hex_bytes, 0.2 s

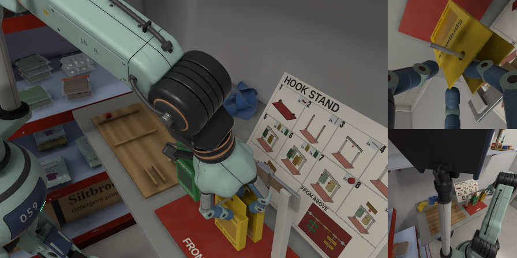R 59 433 398, 28 94 19, 80 -34 49, 31, tips 0 -26 147, 20 12 147, -19 11 147. Base. Camera 672, -2 58 82, 100 4 0

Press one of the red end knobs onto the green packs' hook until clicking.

800800800800800800C69800800800800800800800800800800800800
